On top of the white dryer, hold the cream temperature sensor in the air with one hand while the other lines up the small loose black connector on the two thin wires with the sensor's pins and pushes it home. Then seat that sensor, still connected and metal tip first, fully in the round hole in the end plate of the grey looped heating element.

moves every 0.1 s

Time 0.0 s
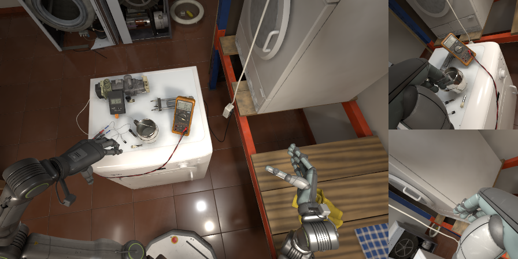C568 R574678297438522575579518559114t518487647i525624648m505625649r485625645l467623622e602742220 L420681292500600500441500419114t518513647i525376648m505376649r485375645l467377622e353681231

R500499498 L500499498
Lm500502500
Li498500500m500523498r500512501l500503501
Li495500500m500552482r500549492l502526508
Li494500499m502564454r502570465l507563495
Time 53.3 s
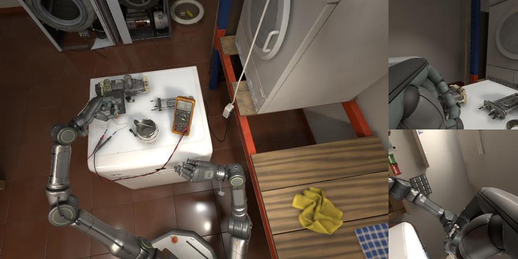C568 R481727299417539540447423465000t518546648i519566648m508554575r488551567l474549560e555788239 L411716365567568528494544410000t522454631i523441626m508446575r488449566l474450560e362737257

L502514465502518514500
L505514467501516515500
L507514468501515516500
L508514470501513518500
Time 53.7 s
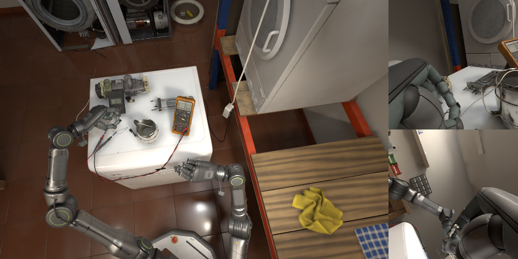C568 R481727299417539540447423465000t518546648i519566648m508554575r488551567l474549560e555788239 L412722353557581517466542416000t522454631i523441626m508446575r488449566l474450560e358740256

L508513472501511519500
L508512473500509520500
L508512475499508520500
L508511477499507521500
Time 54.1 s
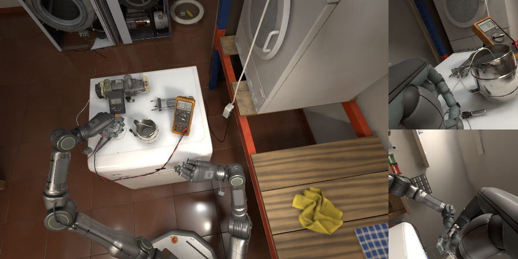C568 R481727299417539540447423465000t518546648i519566648m508554575r488551567l474549560e555788239 L414727344540591512449533420000t522454631i523441626m508446575r488449566l474450560e360736253

L508511478498506521500
L507510480498505521500
L507510481497504520500
L507511483496504518500
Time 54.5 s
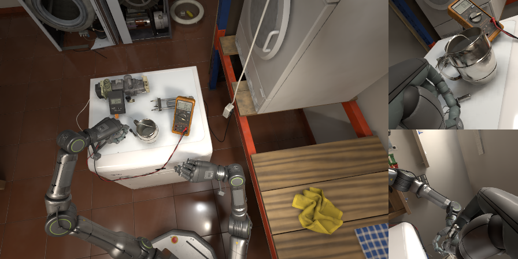C568 R481727299417539540447423465000t518546648i519566648m508554575r488551567l474549560e555788239 L416732337514599507437514424000t522454631i523441626m508446575r488449566l474450560e366728248

L507513483496503515500
L506517485495502511500
L504520488495501507500
L502518492496500504500
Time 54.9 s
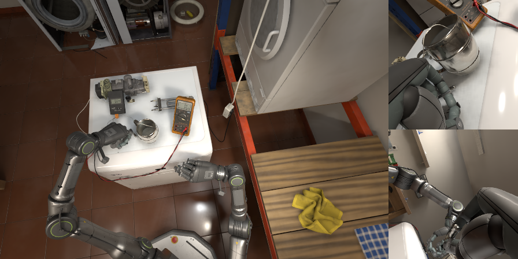C568 R481727299417539540447423465000t518546648i519566648m508554575r488551567l474549560e555788239 L417738332501600502434502425000t522454631i523441626m508446575r488449566l474450560e368725246

L502514495
L501507497
hold
L500500499
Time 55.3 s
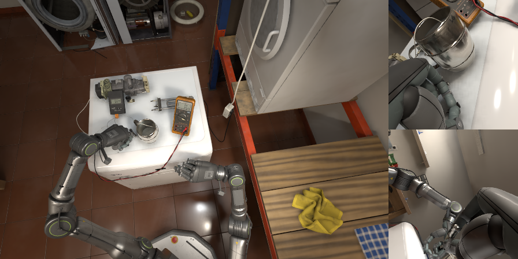C568 R481727299417539540447423465000t518546648i519566648m508554575r488551567l474549560e555788239 L417742331500600500434500425000t522454631i523441626m508446575r488449566l474450560e366727247

hold
hold
Lt502476482i503514493m500501501r500500501l500500501
Lt500488491i500503499m500500504r500501505l500500503
Lt499504497i498490503m500501507r500503510l501503508
